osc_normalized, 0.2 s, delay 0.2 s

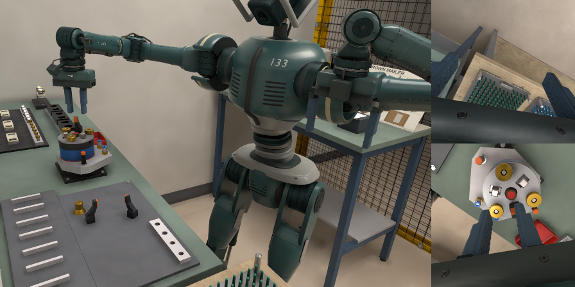R 411 -448 205, 0 1 -100, 61 -79 0, 30. L 253 291 302, 0 0 -100, 0 100 0, 110. Base. Camera 933 519 536, -72 -58 -38, -64 76 6

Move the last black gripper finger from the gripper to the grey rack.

[-0.002, -0.017, -0.154, 0.001, 0.001, 0.013, 0.45, 0.000, 0.000, 0.000, 0.000, 0.000, 0.000, -1.00, 0.000, 0.000, 0.000]
